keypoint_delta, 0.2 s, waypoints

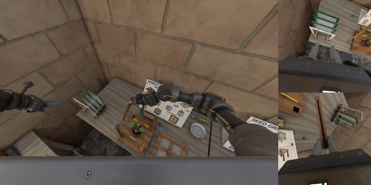R -57 602 377, -63 71 32, -77 -55 -32, 21. L -496 470 283, 21 86 46, 91 0 -42, 38. Base. Head 0 52. Camera 830, 0 79 62, 100 0 0

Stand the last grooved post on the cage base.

R503487489489489504511511500 L500500500 B500500500
